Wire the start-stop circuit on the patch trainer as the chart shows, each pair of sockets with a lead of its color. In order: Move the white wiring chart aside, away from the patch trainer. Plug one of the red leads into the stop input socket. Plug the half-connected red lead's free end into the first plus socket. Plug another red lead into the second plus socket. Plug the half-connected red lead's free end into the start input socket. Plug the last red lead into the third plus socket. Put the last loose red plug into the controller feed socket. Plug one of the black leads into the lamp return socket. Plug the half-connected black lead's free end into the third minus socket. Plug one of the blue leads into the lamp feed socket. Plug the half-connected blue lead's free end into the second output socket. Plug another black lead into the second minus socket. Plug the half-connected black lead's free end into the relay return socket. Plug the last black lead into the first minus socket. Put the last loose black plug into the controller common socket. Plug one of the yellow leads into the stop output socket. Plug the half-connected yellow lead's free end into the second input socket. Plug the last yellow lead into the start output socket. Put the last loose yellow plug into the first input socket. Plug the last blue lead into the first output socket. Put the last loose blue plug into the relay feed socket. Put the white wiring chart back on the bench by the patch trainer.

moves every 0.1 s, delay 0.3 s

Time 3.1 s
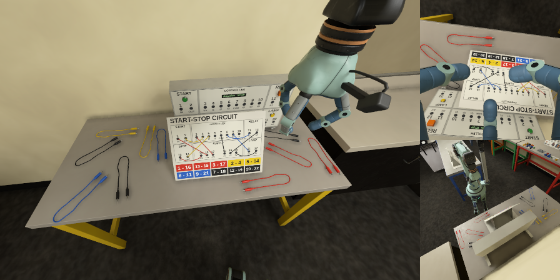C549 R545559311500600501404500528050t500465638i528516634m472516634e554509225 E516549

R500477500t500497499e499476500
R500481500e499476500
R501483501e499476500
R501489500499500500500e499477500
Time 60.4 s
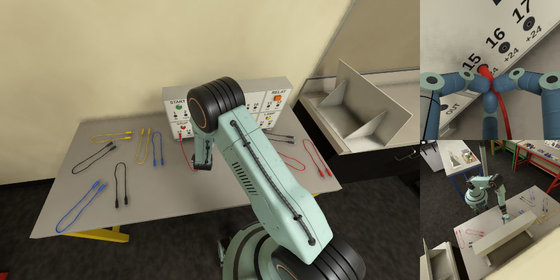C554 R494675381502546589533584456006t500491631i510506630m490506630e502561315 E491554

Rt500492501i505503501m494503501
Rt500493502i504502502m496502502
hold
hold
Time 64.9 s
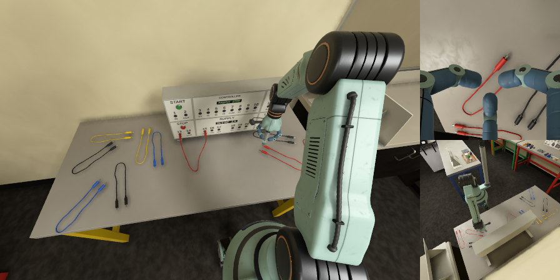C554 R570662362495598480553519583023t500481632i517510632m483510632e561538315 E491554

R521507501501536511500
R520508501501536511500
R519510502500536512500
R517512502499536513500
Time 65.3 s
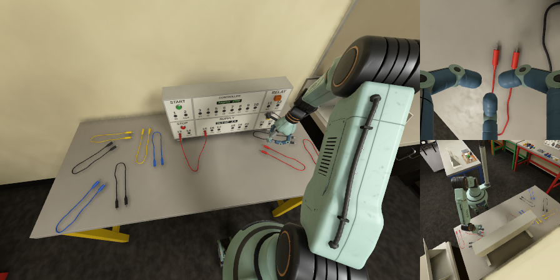C554 R579664363471596494585528545023t500481632i517510632m483510632e574540313 E491554

R514514502498535513500
R510515503498531511500
R505515502498527510500
R501514502498521508500
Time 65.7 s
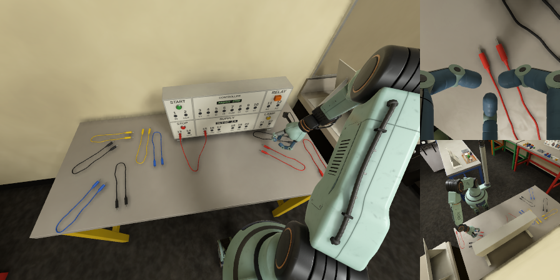C554 R587668364457589513590544495023t500481632i517510632m483510632e585544311 E491554

R500511502498514506500
R499506501499507503500
hold
R499500500500500500500
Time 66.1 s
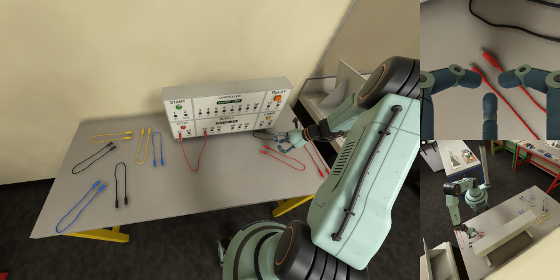C554 R590674366452583529573556460023t500481632i517510632m483510632e591548312 E491554

R500500500
hold
R499501500
R491508504500496500500
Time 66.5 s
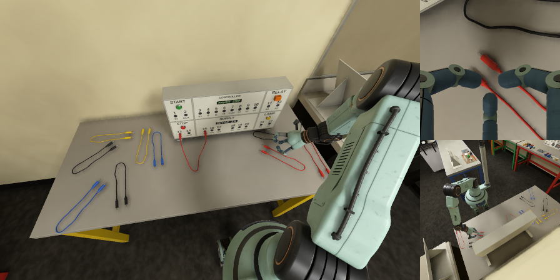C554 R589676366452582531568557455023t500481632i517510632m483510632e592550312 E491554

R483516509500492500500
R483520510500490500500
R487519507500490500500
R492517504501491500500
R495514503501491500500
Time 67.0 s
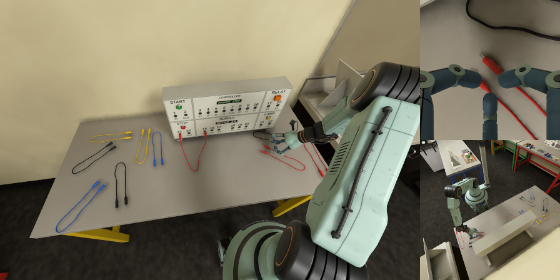C554 R586679368450582528571557459023t500481632i517510632m483510632e591553315 E491554

R497512502
R499510501
R500505500500505500500
R500502499500509500500
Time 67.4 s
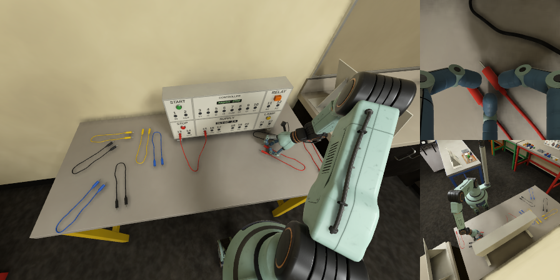C554 R581687370446582521576558470023t500481632i517510632m483510632e590561320 E491554

R500502499500511500500m499501501
R500502499500511500500i500502500
R499503499500508500500i500502501
R499504500i500503501m498502502
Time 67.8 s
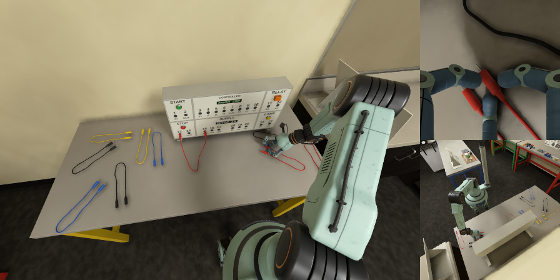C554 R581689370448582524574558466022t500481632i517509632m484509632e590562320 E491554

hold
hold
R499504500500502500500i500504501
R499504500500503500500t500505500i496500501m503500502
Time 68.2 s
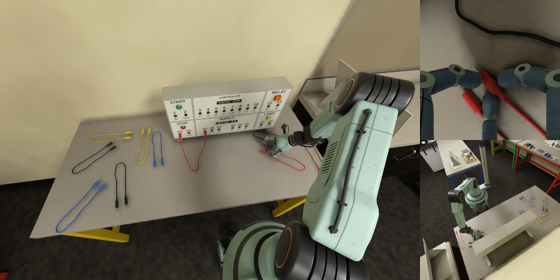C554 R581689370451582529571557458022t500481632i517508632m484508632e590560320 E491554

Rm503499501
R498504501501501501500i495499500m504499501
Rt500504500i495499500m505499500
Rt500504500i495499500m505499500
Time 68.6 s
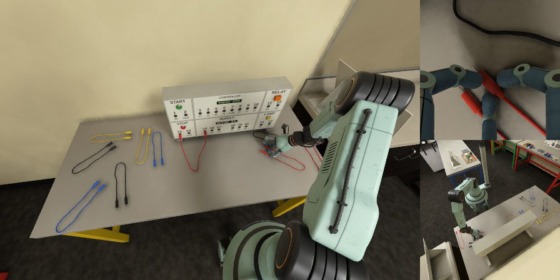C554 R582689370452583530570556457019t500483632i516507633m484508632e590560320 E491554

Rt500499500i495499500m505499500
Rt500500499i498500498m502500498
Rt500502498i495499496m505499496
Rm504500497
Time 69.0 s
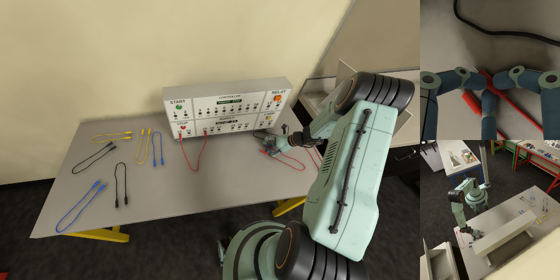C554 R581690371452582530570557457011t500487632i512506633m488505633e590560320 E491554

R499501500
R499500500t500502500
R499497500
R500494500m505500497
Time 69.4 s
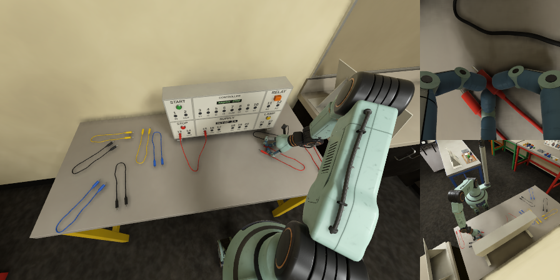C554 R581690370452582530570557457010t500487631i512505632m488505632e590560320 E491554

R500491500
R500489500
R500487500
R500487500
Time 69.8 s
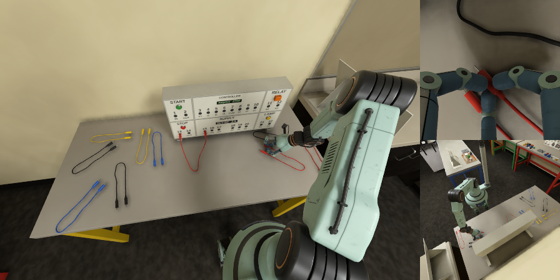C554 R581688370452582531570557457009t500488631i512505632m488505632e590559319 E491554

R500491500t500499500
hold
hold
Rt500501500
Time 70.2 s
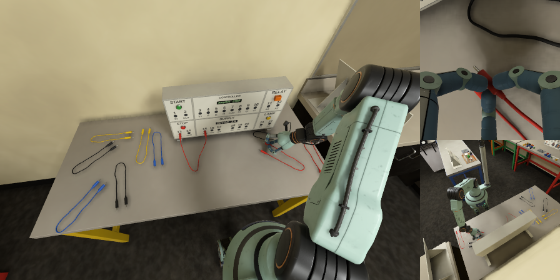C554 R581683370452582531570557457009t500488631i512505632m488505632e588555317 E491554

R500498500499501500500t500502499m506499497
R497490500498503497500i494498496m506498496
R492480500497506493500m507498496
R478472498495511489500
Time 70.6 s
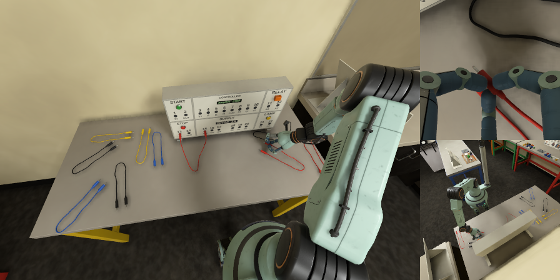C554 R581682370451582531569557456010t500488631i512505632m488505632e588554317 E491554

R464470497493514485500
R451476494493515484500i493498496
R444485492495515484500
R446493492499512486500
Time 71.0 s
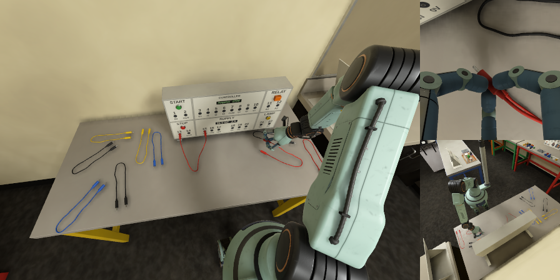C554 R575673370466589531569546445009t500489630i512505632m488505632e580544314 E491554

R451498493502509488500
R451502492503509490500i493499496
R442506494507510490500
R433510497513510491500
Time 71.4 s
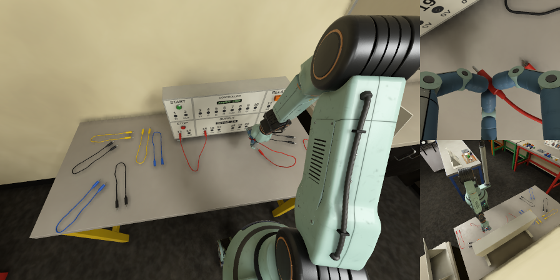C554 R554667367493595531565528430009t500489630i512505632m488505632e556531309 E491554

R428512503519510493500t500500501
R435513509522511497500
R445513519524512501500
R458512526523512504500m508499495
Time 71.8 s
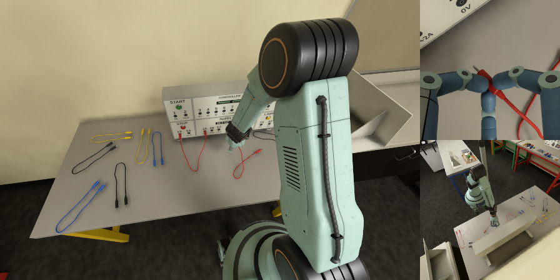C554 R528670366511589545558531425009t500489630i512505632m488505632e534532308 E491554

R473511526519510505500i492499495
R488508520513506504500
R497504511
R501501503502501501500t500502499i493498496m508498496
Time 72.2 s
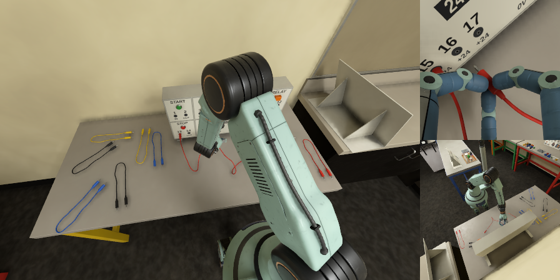C554 R506675375520570568545555430009t500489631i512505632m488505632e511546311 E491554

hold
hold
hold
Ri492497496
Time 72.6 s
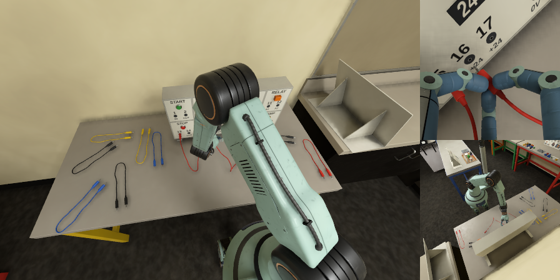C554 R504676379521565573541563433009t500489630i512505632m488505632e507552313 E491554

R501500501m508497495
Rt500501500
Ri492498495
hold
hold
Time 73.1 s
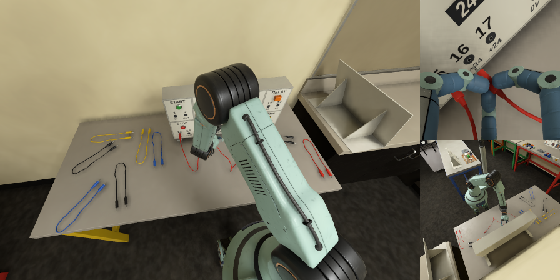C554 R505676380521565573541563433008t500490630i512505633m488505633e507552313 E491554

R499498503499504500500t500501500
R498496505498507499500
R498497505498505500500
R498499504499502500500
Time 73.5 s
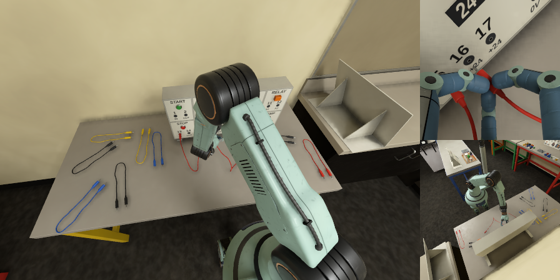C554 R505676380521565573541563433007t500490630i512504633m488505633e507552313 E491554

R499500504
R500500504501500500500
R501500503506497501500
R501500502511494501500t500501500
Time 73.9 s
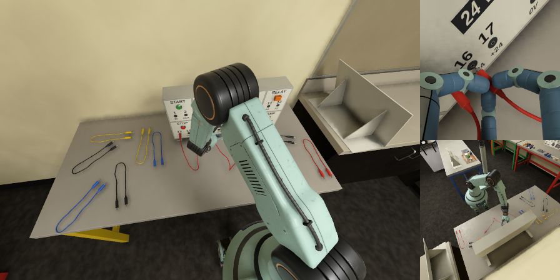C554 R504675382526566570536561429007t500491630i512504633m488505633e507552313 E491554

R500501502514493502500
R500501502514493502500t500501500
R500500502514492502500i491497495
R500500502514492502500
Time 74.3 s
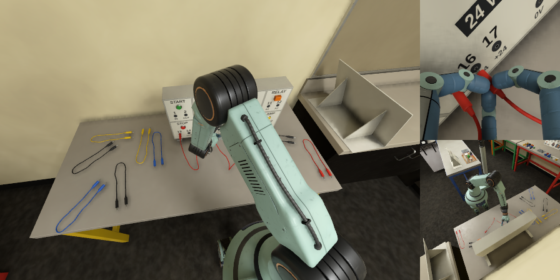C554 R504675383522560577539567436007t500491630i512505633m488505633e506554314 E491554

R499500502509495502500
R499500502
hold
hold
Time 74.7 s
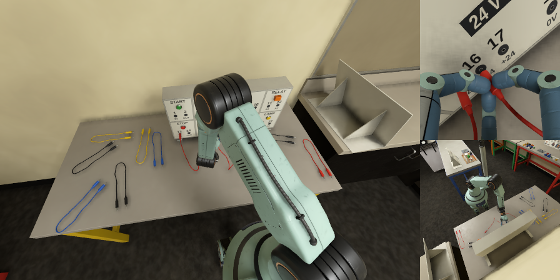C554 R504674383511544589542579456007t500492630i512504633m488505633e506561317 E491554

Rt500504498i487495492m513494492
R500500503t500508495i481492486m518491486
R499500506t500509493i480491484m520490484
R499499508t500507495i484493488m515492488
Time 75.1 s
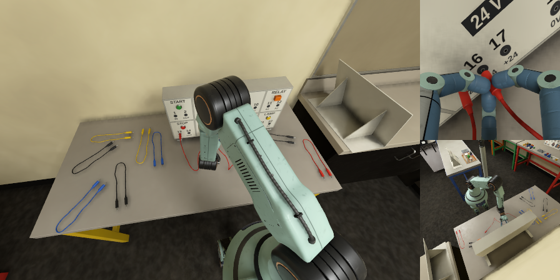C554 R504674383509542590542581459007t500492630i512504633m488505633e506562318 E491554

R499499504t500502499i494498496m506497496
R500499501t500498501i501501500m499500500
R500500500t500495502i503502500m497501500
R501501498t500494501i504503500m496502500
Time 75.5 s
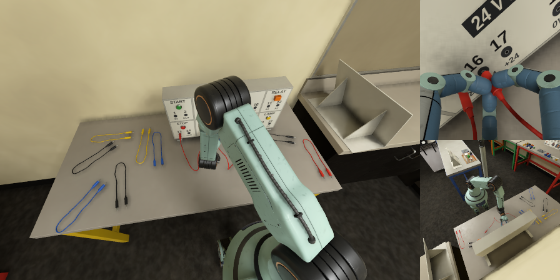C554 R504674384509542590542581458006t500493629i513504633m488506633e506562318 E491554

R502502493
R503503489t500502503i494500500m505498500
R503504491t500502503i494500500m505498500
R502504496t500503502i494499499m505498499
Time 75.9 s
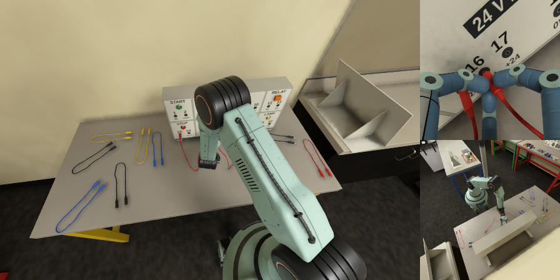C554 R504674384509541591542581459012t500489630i515505633m486507633e506562318 E491554

Rt500499500i494498499m505497499
Rm505498499
Rt500501499i499500499m501500499
R500500502t500506497i494498496m505498496
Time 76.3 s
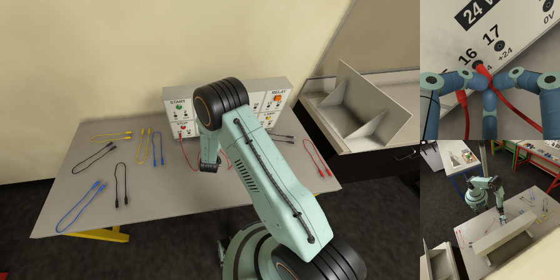C554 R505675381509541591542581459007t500489633i511506633m489506633e505563318 E491554

R498498506t500507496i493497495m506498495
R498498508i493497495
R498498510t500504498i495497497m505497497
R498498512
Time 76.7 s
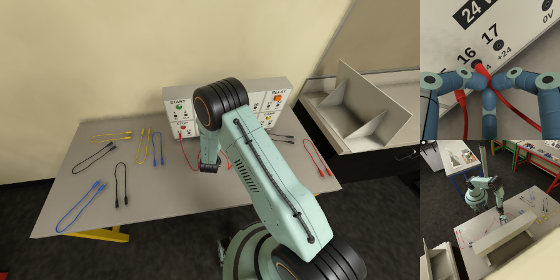C554 R505675381509541591542581459006t500488633i510505633m491505632e505563318 E491554

R497497512
R496498512
R497501510
R499502507
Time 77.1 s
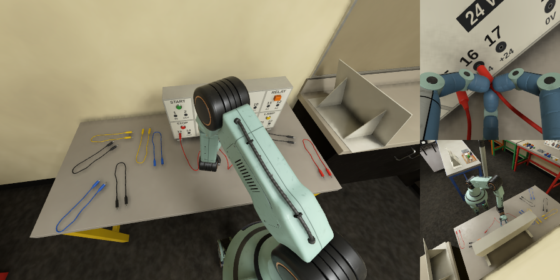C554 R504675382509542590543580458006t500491631i510507632m491507631e505562318 E491554

R500501506
R500501504
hold
hold
